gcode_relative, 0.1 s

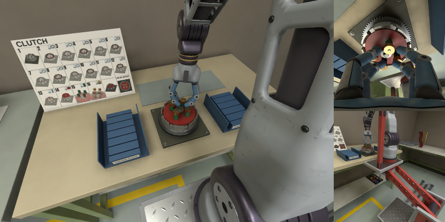R 639 -21 977, -19 11 -98, -49 -87 0, 31, tips 18 -24 147, 18 23 146, -18 14 144, -18 -16 144. Base. Head -19 49. Camera 287 165 1374, 62 -21 -76, -32 -95 0

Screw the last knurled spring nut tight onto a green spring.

G91 G1 X-0.3 Y0.3 Z4.2 A0.0 B0.0 C0.2 S30.6
M100 (middle) 0.0 1.8 0.6
